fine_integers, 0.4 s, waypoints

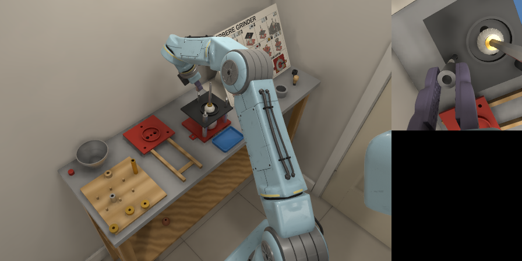R 642 -278 980, -11 -40 -91, -96 26 0, 16. Base. Camera 19 331 1705, 49 -46 -74, -69 -73 0
64249,-27776,97965,16842,-22046,3699,1646,0,0,0

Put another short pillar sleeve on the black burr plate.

64448,-28204,97282,16754,-22083,3726,0,-6,-3,3
